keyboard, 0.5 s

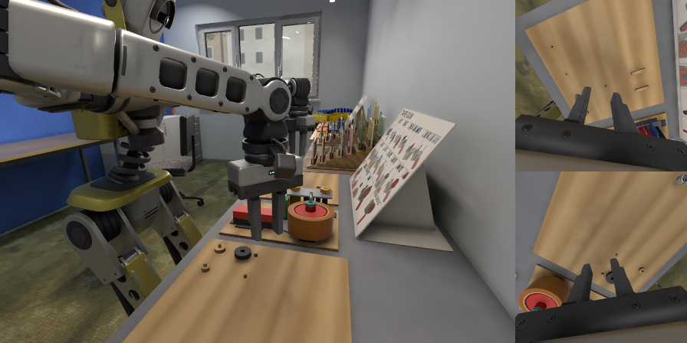R 11 222 387, 1 100 0, -88 1 -47, 30. L 131 202 875, 0 100 1, 64 0 -76, 33. Base. Camera 323, -1 30 95, 100 2 0

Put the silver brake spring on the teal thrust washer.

R> a66 f22 s102
